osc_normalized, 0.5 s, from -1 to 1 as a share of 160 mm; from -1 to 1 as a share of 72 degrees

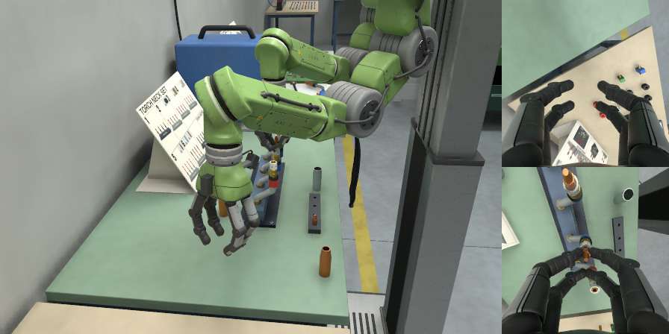R 320 38 185, 0 0 -100, -98 19 0, 6, tips 18 -10 146, 18 12 146, -18 6 145, -18 -5 145. L 370 486 201, 4 7 -100, -86 50 0, 34, tips 18 25 147, 18 -25 146, -18 -25 146, -18 25 146. Base. Camera 230 1089 652, 13 -88 -45, -99 -13 -3

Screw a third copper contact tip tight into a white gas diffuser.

[0.041, -0.024, 0.005, -0.001, 0.000, -0.382, 1.00, 0.000, 0.000, 0.000, 0.000, 0.000, 0.000, 0.000, 0.000, 0.000, 0.000, 0.000, 0.000, 0.000, 0.000, 0.000, 0.000, 0.000, 0.000, 0.46, 0.000, 0.000, 0.000, 0.000, 0.000, 0.000, 0.000, 0.000, 0.000, 0.000, 0.000, 0.000, 0.000, 0.000, 0.000]
